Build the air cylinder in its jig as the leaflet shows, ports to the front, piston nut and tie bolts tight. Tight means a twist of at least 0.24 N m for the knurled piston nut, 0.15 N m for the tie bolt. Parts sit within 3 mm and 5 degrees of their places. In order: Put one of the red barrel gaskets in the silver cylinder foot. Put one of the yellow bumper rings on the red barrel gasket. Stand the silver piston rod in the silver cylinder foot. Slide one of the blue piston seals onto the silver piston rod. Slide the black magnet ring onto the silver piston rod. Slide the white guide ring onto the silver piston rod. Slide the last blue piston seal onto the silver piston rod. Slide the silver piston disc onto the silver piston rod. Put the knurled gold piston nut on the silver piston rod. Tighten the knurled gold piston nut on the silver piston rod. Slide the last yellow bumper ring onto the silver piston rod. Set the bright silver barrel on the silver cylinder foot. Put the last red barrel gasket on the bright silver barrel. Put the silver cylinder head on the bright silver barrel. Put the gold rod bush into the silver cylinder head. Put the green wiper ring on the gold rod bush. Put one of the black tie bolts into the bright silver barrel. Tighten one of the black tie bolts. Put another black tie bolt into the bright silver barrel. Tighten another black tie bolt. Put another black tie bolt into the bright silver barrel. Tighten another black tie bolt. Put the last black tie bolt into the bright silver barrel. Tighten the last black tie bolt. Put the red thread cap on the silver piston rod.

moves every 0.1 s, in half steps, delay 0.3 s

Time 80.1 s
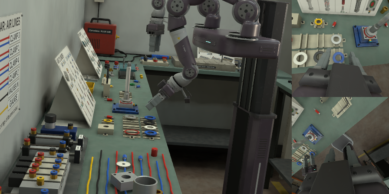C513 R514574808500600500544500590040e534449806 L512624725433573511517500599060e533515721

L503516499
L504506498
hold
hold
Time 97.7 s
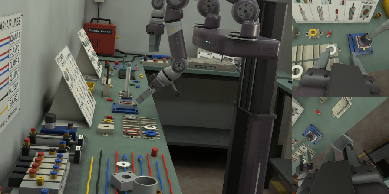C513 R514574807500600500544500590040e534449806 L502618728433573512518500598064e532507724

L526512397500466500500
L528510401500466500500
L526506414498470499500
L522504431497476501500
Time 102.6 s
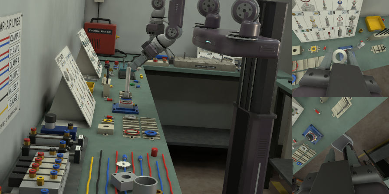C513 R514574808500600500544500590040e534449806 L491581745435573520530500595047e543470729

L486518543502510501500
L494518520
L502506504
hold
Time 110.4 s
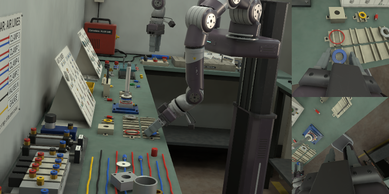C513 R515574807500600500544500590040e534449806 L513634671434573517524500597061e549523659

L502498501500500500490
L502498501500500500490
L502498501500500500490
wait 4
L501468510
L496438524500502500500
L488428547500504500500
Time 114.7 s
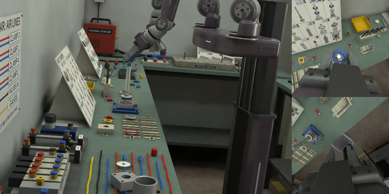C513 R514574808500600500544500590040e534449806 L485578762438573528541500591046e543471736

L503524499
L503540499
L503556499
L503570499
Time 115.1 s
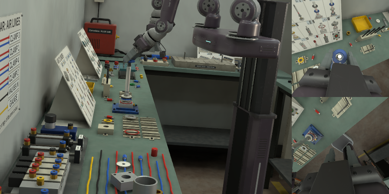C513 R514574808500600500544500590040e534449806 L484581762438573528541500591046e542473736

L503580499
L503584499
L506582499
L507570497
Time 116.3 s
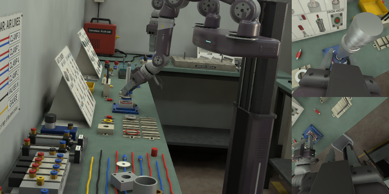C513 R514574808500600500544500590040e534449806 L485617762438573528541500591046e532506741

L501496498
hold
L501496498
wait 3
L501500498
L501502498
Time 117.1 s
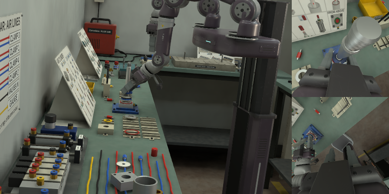C513 R514574808500600500544500590040e534449806 L485616762438573528541500591046e532506740

L501508498
L501514498500500500514
hold
L503500499
hold
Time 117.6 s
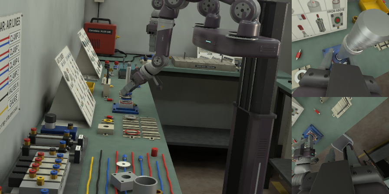C513 R514574808500600500544500590040e534449806 L484618762438573528541500591046e532507740

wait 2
L528482487
Re502500501 L551466474e502462494
L551472452500498500500
L537486431
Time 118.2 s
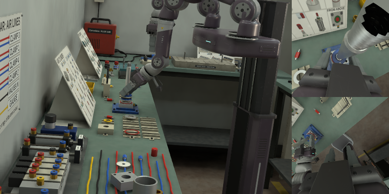C513 R514574808500600500544500590040e534449805 L485618762438573528541500591060e533506740

L513506415500496500500
L493522406
L485526408502496501500
L488524413502494501500
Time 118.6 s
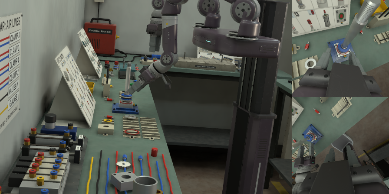C513 R515574808500600500544500590040e534449805 L494614750438574527540500592060e530503731

L495520422
L502516436499498502500
L503508463
hold
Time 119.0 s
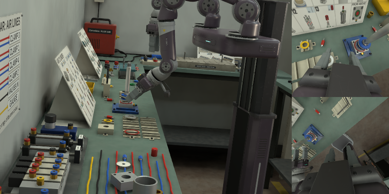C513 R514574807500600500544500590040e534449806 L491619732437573526537499593060e527508717

L500498500
hold
hold
hold
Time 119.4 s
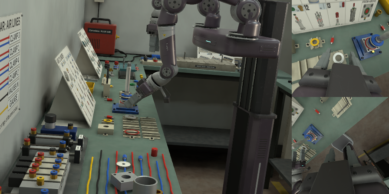C513 R515574807500600500544500590040e534449806 L491621723436573526537500593060e527510708

L504520498500498500500
L506544499
L504550501
L503544499
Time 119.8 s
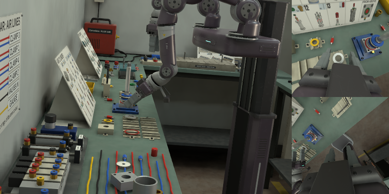C513 R514574807500600500544500590040e534449806 L491621724436573525537500593060e527510709

L504530498
L504518498
hold
L503500499
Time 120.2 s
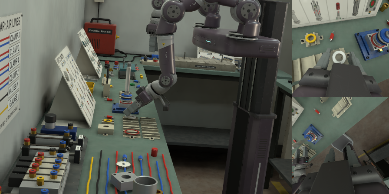C513 R514574807500600500544500590040e534449806 L491632724436573525536500593060e527521709

L503498499500500500460
L503498499500500500460
L501498498500500500460
hold
L502498501500500500460
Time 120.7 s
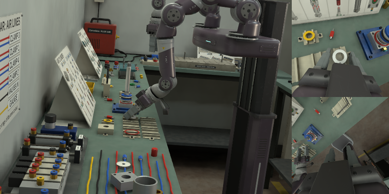C513 R514574807500600500544500590040e534449806 L491634723436573525536500593060e527523709

L502498501500500500490
L503498499500500500490
L501498498500500500490
hold
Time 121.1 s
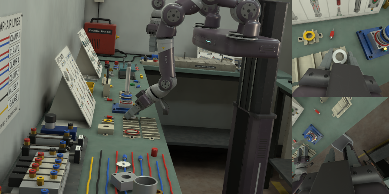C513 R514574807500600500544500590040e534449806 L491634723436573525536500593048e527523709

hold
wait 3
L502466504
L501432510
L498418521500502500500
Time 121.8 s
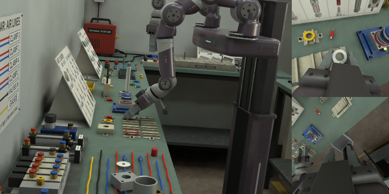C513 R514574807500600500544500590040e534449806 L491634723437573525536500593048e527523709

L498412532
L499412540500502500500
L500414546500504500500
L499414545
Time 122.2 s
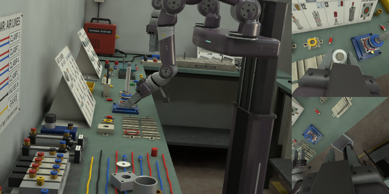C513 R514574807500600500544500590040e534449806 L491617728437573525536500593048e527506713

L498414542
L498412542502502501500
L496412545502504501500
L491414549
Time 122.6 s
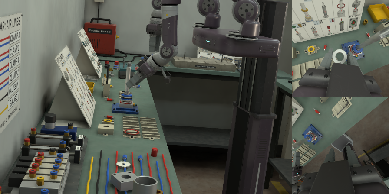C513 R514574808500600500544500590040e534449806 L490599737437573525538500593048e532487722

L487420556501502498500
L484432567
L484450571500504500500
L488490557
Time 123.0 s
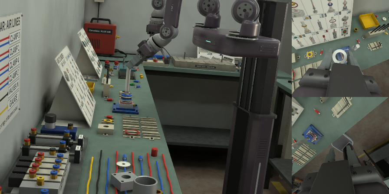C513 R514574808500600500544500590040e534449806 L488580748437573527539500592048e541471728

L493524536
L496522517
L501506503
hold
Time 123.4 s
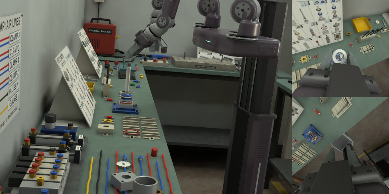C513 R514574808500600500544500590040e534449805 L485577761438573528541500591048e543470735

hold
hold
hold
L500512500
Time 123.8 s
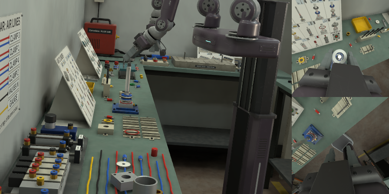C513 R514574807500600500544500590040e534449805 L484578762438573528541500591048e543471736

L500528500
L500544500
L503554499
L503568499
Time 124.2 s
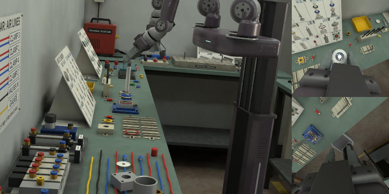C513 R514574808500600500544500590040e534449806 L484582762438573528541500591048e541474736

L504580501501500503500
L506586499
L504582498
L505570496
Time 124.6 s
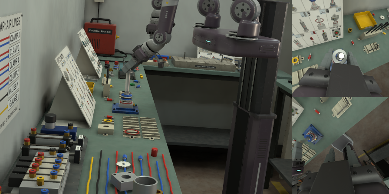C513 R514574808500600500544500590040e534449805 L484595762438573528541500591048e537483738

L507556497
L507538497
L504522498
L504510498
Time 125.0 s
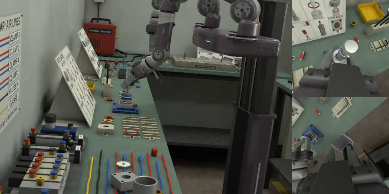C513 R514574808500600500544500590040e534449805 L484613762437573528541500591048e533503741

hold
hold
hold
L502500497
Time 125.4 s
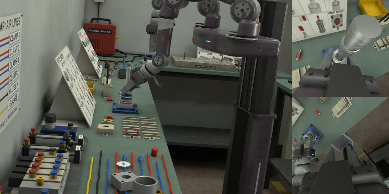C513 R514574808500600500544500590040e534449805 L484617762437573528541500591048e532507741

L501502496
L502502497
L502502497502500501514
hold
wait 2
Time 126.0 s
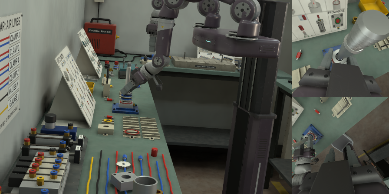C513 R514574808500600500544500590040e534449805 L484617762437573528541500591048e532507740

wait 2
L532478488
L559462470
L559466441500492500500
Re502500501 L548478414500482500500e493478464
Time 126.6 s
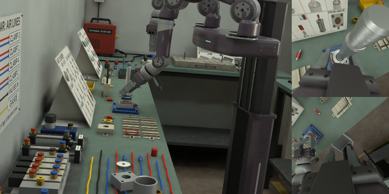C513 R514574808500600500544500590040e534449805 L484618762437572528541500591062e532508740

L533490397500478500500
L521500389500474500503
L518504387500470500500
L518504387499468502494
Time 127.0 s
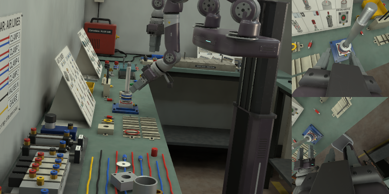C513 R515574808500600500544500590040e534449805 L496611750436572524535500594062e533500735

L518506387499468502500
L519508385500466500500
L520508384498464499500
L520506384498464499497
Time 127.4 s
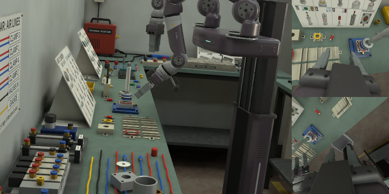C513 R514574807500600500544500590040e534449806 L500611725432572511515499599059e530501720

L522506385499464502500
L523504386499464502500
L525504387498464499500
L527504388498466499497
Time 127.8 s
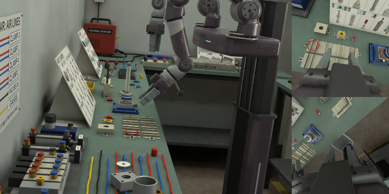C513 R514574807500600500544500590040e535449806 L504613700432573493489499599056e530503703

L527504388498466499507
L525504387498466499500
L527502388500466500500
L527502388500468500497
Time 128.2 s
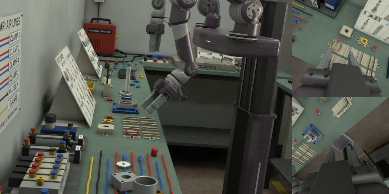C513 R514574807500600500544500590040e535449806 L509615672436573474461499592053e536505681

L526500390498470499507
L524498389498472499500
L525500391498474499500
L528500394500474500497
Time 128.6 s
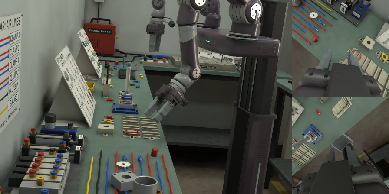C513 R514574807500600500544500590040e535449806 L514616648444573460440499580050e544505667

L525500394500476500500
L522502395498478499500
L522504392498478499500
L523506393501480498500
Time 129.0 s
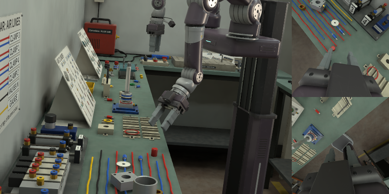C513 R514574807500600500544500590040e535449806 L519616624453573450426499568047e552505656

L525506394501482498500
L524504396498484499500
L522502406498486499500
L520500424500488500500
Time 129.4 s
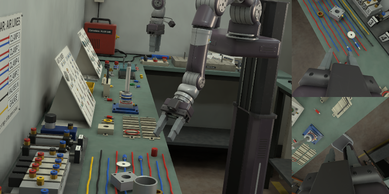C513 R514574807500600500544500590040e535449806 L523618603461573444418499557047e556508650

L514496457500492500500
L506496487
hold
hold
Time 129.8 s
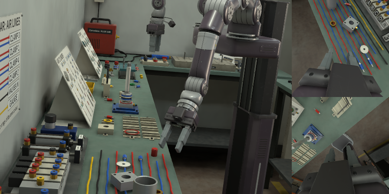C513 R515574807500600500544500590040e535449806 L527619582467574441413500548047e562515644

hold
hold
hold
L502498504
